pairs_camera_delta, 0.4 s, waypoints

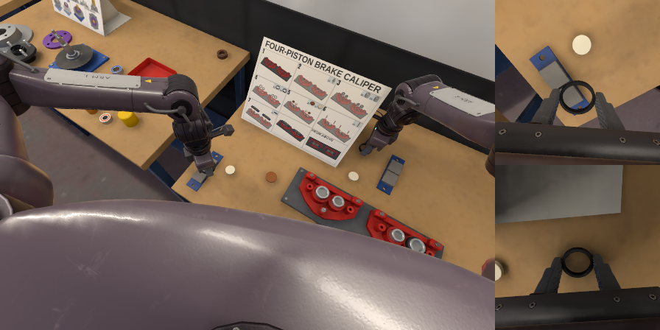R 449 -66 777, 0 43 90, 54 -76 36, 44. L -129 1 663, 1 43 90, 33 85 -41, 50. Base. Camera 697, 0 -43 -90

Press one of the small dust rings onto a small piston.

R: position x=-17 y=+29 z=-58 rotation rx=+0.0 ry=-2.6 rz=-5.7 grip=-8 | L: position x=+49 y=+33 z=-16 rotation rx=+0.4 ry=-0.4 rz=+0.2 grip=-8 | base forward=+0 left=+0 turn_left=+0.0
